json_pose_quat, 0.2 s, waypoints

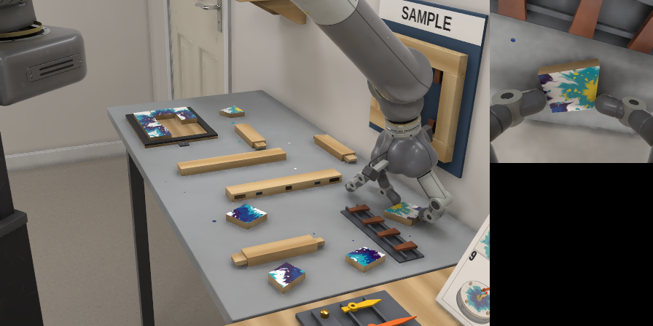R 428 -596 835, 25 -11 -96, 45 89 2, 49, tips 0 -38 161, 30 125 157, 0 34 161, -30 125 156. Base. Camera -577 -792 1355, 80 44 -40, 48 -88 0
{"arm": {"position": [0.428, -0.596, 0.835], "rotation": [0.134, 0.232, 0.963, -0.024], "gripper": 0.049, "thumb": [0.000, -0.038, 0.161], "index": [0.030, 0.125, 0.157], "middle": [0.000, 0.034, 0.161], "ring": [-0.030, 0.125, 0.156]}, "base": [0.000, 0.000, 0.000]}

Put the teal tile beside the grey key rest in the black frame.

{"arm": {"gripper": 0.042, "thumb": [0.000, -0.035, 0.158], "index": [0.030, 0.124, 0.157], "middle": [0.000, 0.030, 0.160], "ring": [-0.030, 0.126, 0.157]}}
